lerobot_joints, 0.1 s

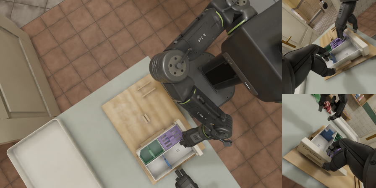R joints 103 -5 -110 108 62 -82 119, 406 117 90, -1 -1 -100, 100 -1 -1, 35, tips 13 15 104, 20 63 105, 5 63 105, -8 34 52, -18 33 48. L joints 102 57 -108 92 128 -59 -60, 518 218 138, 0 -1 -100, -13 99 -1, 31, tips 13 -17 104, 20 -61 106, 5 -61 105, -8 -34 55, -18 -33 50. Torso joints 686. Base. Camera 517 -92 963, -6 -7 -100, -82 57 0
{"right_j1.pos": 103.4, "right_j2.pos": -4.9, "right_j3.pos": -110.4, "right_j4.pos": 108.0, "right_j5.pos": 62.5, "right_j6.pos": -81.6, "right_j7.pos": 119.3, "right_grip.pos": 43, "right_thumb_x.pos": 12.6, "right_thumb_y.pos": 15.4, "right_thumb_z.pos": 104.4, "right_index_x.pos": 19.8, "right_index_y.pos": 62.8, "right_index_z.pos": 105.0, "right_middle_x.pos": 5.2, "right_middle_y.pos": 62.6, "right_middle_z.pos": 105.4, "right_ring_x.pos": -8.5, "right_ring_y.pos": 33.7, "right_ring_z.pos": 52.3, "right_little_x.pos": -17.9, "right_little_y.pos": 32.8, "right_little_z.pos": 47.8, "left_j1.pos": 101.6, "left_j2.pos": 57.0, "left_j3.pos": -107.7, "left_j4.pos": 92.4, "left_j5.pos": 127.7, "left_j6.pos": -59.0, "left_j7.pos": -59.7, "left_grip.pos": 38, "left_thumb_x.pos": 12.5, "left_thumb_y.pos": -17.2, "left_thumb_z.pos": 104.4, "left_index_x.pos": 20.2, "left_index_y.pos": -60.8, "left_index_z.pos": 105.6, "left_middle_x.pos": 5.3, "left_middle_y.pos": -61.0, "left_middle_z.pos": 105.0, "left_ring_x.pos": -8.3, "left_ring_y.pos": -33.9, "left_ring_z.pos": 55.4, "left_little_x.pos": -17.8, "left_little_y.pos": -32.7, "left_little_z.pos": 50.3, "t1.pos": 685.7, "forward.pos": 0.0, "left.pos": 0.0, "turn_left.pos": 0.0}

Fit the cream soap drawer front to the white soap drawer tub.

{"right_j1.pos": 106.3, "right_j2.pos": -4.5, "right_j3.pos": -109.1, "right_j4.pos": 108.4, "right_j5.pos": 65.5, "right_j6.pos": -81.3, "right_j7.pos": 118.3, "right_grip.pos": 43, "right_thumb_x.pos": 12.6, "right_thumb_y.pos": 15.0, "right_thumb_z.pos": 104.4, "right_index_x.pos": 19.8, "right_index_y.pos": 62.6, "right_index_z.pos": 105.4, "right_middle_x.pos": 5.2, "right_middle_y.pos": 63.0, "right_middle_z.pos": 105.5, "right_ring_x.pos": -8.5, "right_ring_y.pos": 34.3, "right_ring_z.pos": 54.7, "right_little_x.pos": -17.9, "right_little_y.pos": 32.8, "right_little_z.pos": 49.4, "left_j1.pos": 101.6, "left_j2.pos": 57.0, "left_j3.pos": -107.8, "left_j4.pos": 92.4, "left_j5.pos": 127.6, "left_j6.pos": -59.0, "left_j7.pos": -59.7, "left_grip.pos": 39, "left_thumb_x.pos": 12.5, "left_thumb_y.pos": -17.2, "left_thumb_z.pos": 104.4, "left_index_x.pos": 20.4, "left_index_y.pos": -60.2, "left_index_z.pos": 105.7, "left_middle_x.pos": 5.3, "left_middle_y.pos": -61.1, "left_middle_z.pos": 105.0, "left_ring_x.pos": -8.3, "left_ring_y.pos": -34.0, "left_ring_z.pos": 55.1, "left_little_x.pos": -17.3, "left_little_y.pos": -32.9, "left_little_z.pos": 50.0, "t1.pos": 685.7, "forward.pos": 0.0, "left.pos": 0.1, "turn_left.pos": 0.0}
